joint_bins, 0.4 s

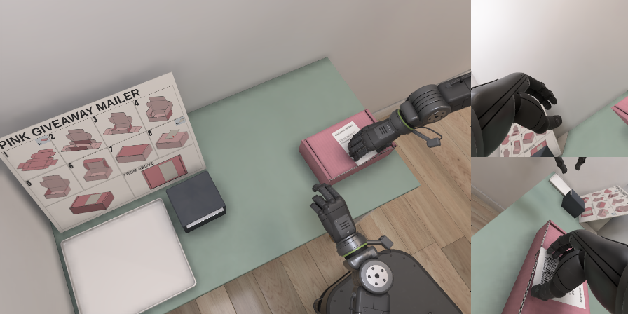R joints 80 36 -107 101 82 -32 -8, 473 -25 855, 1 1 -100, 29 96 2, 57, tips 12 4 104, 18 74 105, 3 74 105, -11 75 102, -23 76 91. L joints -16 47 -25 135 124 40 -94, 445 189 948, 81 -10 -58, -57 7 -82, 18, tips 13 -24 104, 20 -55 105, 5 -54 105, -8 -33 56, -18 -33 50. Torso joints 731. Base. Camera 333 494 1738, 34 -23 -91, -57 -82 0

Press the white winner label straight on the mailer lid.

135 136 134 136 136 122 124 181 128 128 128 127 128 128 128 128 128 128 128 128 128 128 128 127 128 128 129 127 128 128 57 128 128 128 128 128 128 128 128 128 128 128 128 128 128 128 128 128 128 128
